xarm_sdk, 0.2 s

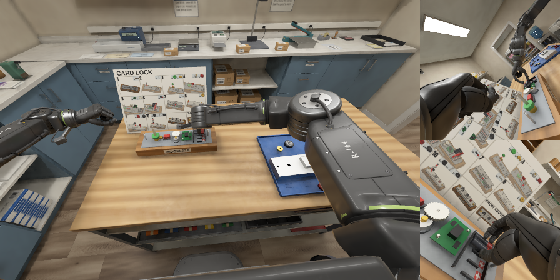R 617 3 79, 11 0 -99, 99 0 11, 19, tips 12 23 104, 20 56 106, 5 55 105, -9 34 54, -18 33 48. L 598 321 170, 29 -62 -73, -24 69 -68, 0, tips 29 -54 85, 17 -35 54, 4 -34 54, -8 -32 49, -19 -32 46. Base. Head -5 48. Camera 133 -5 547, 66 -6 -75, -9 -100 0
right.set_servo_cartesian([617.2, 3.2, 79.2, 173.6, -0.2, 90.1])
right.set_gripper_position(204)
right.move_thumb(12.4, 23.4, 104.5)
right.move_index(20.3, 55.5, 105.6)
right.move_middle(4.9, 55.2, 105.0)
right.move_ring(-8.7, 34.1, 54.4)
right.move_little(-18.4, 33.2, 48.0)
left.set_servo_cartesian([597.6, 320.9, 170.4, -137.0, 3.0, -157.9])
left.set_gripper_position(0)
left.move_thumb(29.4, -54.5, 85.5)
left.move_index(16.9, -34.7, 53.6)
left.move_middle(4.4, -34.0, 53.7)
left.move_ring(-8.2, -31.8, 49.2)
left.move_little(-18.7, -31.7, 46.0)
base.move(0.0, 0.0, 0.0)
head.move(-4.9, 48.0)

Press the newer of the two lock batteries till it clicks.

right.set_servo_cartesian([617.6, 3.2, 81.8, 175.8, -0.1, 90.1])
right.set_gripper_position(205)
right.move_thumb(11.6, 23.2, 104.5)
right.move_ring(-8.7, 33.8, 54.7)
right.move_little(-18.4, 33.2, 49.0)
left.set_servo_cartesian([597.5, 320.8, 170.4, -137.0, 3.0, -157.9])
left.move_thumb(29.0, -55.2, 85.4)
left.move_index(16.9, -34.7, 53.4)
left.move_middle(4.4, -34.0, 53.6)
left.move_ring(-8.4, -32.0, 49.7)
left.move_little(-18.3, -31.2, 45.9)
